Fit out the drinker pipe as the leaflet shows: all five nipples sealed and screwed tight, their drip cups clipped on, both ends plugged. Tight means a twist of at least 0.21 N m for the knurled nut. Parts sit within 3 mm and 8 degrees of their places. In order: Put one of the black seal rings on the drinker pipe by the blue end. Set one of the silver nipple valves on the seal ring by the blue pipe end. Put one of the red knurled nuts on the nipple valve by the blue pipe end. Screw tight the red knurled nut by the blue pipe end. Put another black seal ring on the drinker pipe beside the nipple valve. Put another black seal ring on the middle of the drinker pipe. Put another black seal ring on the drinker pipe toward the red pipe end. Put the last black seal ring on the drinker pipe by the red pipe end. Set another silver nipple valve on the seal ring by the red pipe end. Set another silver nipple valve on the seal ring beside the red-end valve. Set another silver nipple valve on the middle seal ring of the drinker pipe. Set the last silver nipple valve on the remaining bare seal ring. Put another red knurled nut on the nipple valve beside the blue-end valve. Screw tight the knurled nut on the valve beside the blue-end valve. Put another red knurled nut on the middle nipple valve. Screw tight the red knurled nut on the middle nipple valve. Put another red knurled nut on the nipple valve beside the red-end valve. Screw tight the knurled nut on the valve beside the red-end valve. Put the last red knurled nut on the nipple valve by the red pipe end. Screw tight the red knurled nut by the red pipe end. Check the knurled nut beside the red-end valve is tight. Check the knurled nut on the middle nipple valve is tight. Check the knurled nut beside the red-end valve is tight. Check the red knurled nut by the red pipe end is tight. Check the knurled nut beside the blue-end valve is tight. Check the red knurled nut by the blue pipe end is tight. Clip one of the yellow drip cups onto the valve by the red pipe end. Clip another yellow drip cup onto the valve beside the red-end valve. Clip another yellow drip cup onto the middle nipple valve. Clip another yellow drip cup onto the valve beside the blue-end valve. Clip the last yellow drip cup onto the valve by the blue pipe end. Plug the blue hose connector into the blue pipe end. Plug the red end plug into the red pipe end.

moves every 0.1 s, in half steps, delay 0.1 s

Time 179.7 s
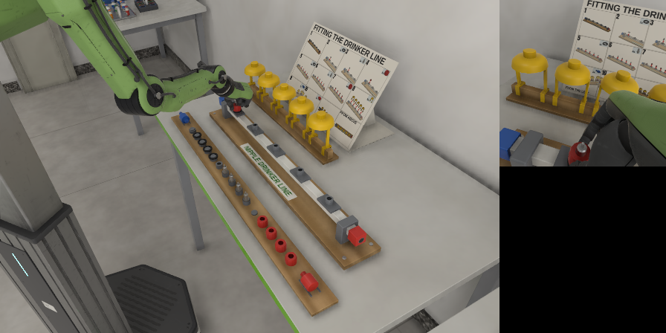C539 R481673540482591536590501544010t515529624i515564625m507545563r490543556e435608448

Rt503530488i505471487
Rt501511497i502489497
Rt500499500i499501500
Rt500498500i498502500
R500500500t500498500i499503500
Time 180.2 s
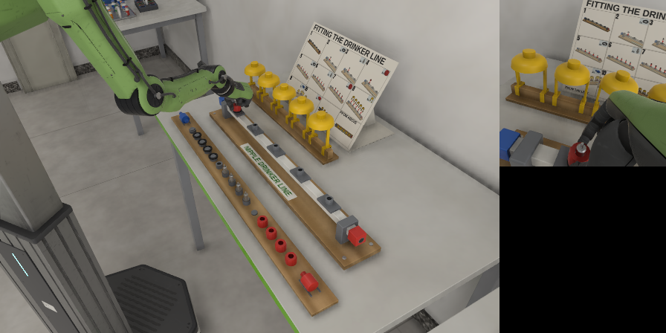C539 R481673540482591536590500544012t514528624i516565625m507545563r490543556e435608448

R500502500500500500500t501497500i500504500
Rt501495500i500504500m500499505r500498504
Rt501497500i500502500m500498507r500497506
R498500501499498498500t500499500i500501500m499499509r500498507
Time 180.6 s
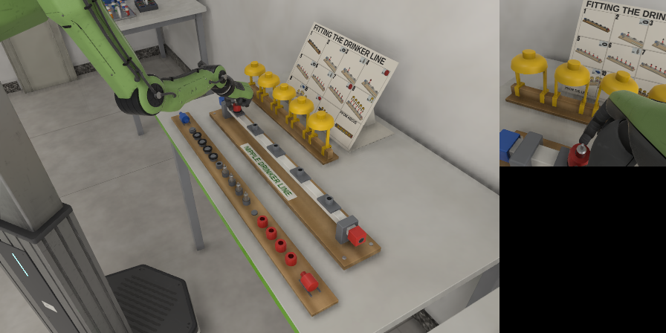C539 R481673540482591536590500544018t515523624i515569625m507544564r490542557e436608448

R498500501492492496500r500499505
R499498503483484493500m500500502r500500504
R499498504479478488500m500501502
R497498505479474486500
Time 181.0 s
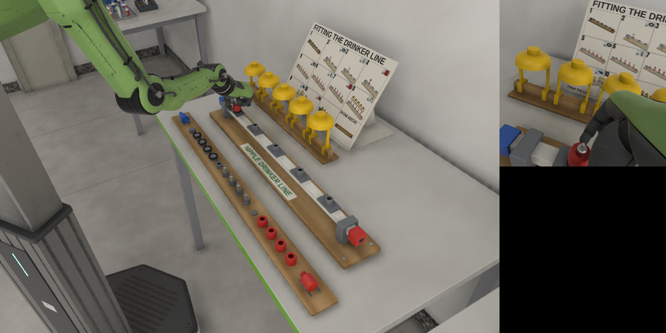C539 R481673540483594530588500548020t515522624i515571625m506543572r490540565e436608450

R497500503479472486500
R497498505481472485500m500500501
R497498503483472484500
R497500503483472486500
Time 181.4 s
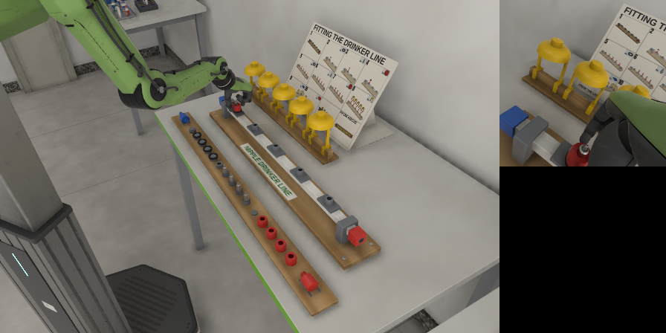C539 R481672540489598514577500564020t515522624i515571625m506544574r490540566e436607453

R497500503485472484500
R497500503486470483500
R496502501486470483500
R496500501488470483500
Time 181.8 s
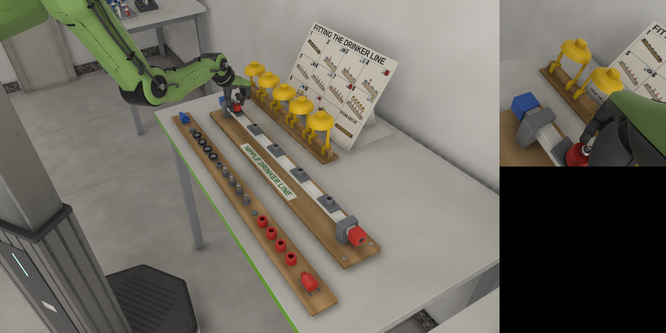C539 R481673540498600502562500579020t515522624i515571625m506543574r490540566e436607456

R494500502490470482500
R494500502490470482500
R494500502490470482500
R496500501492470481500
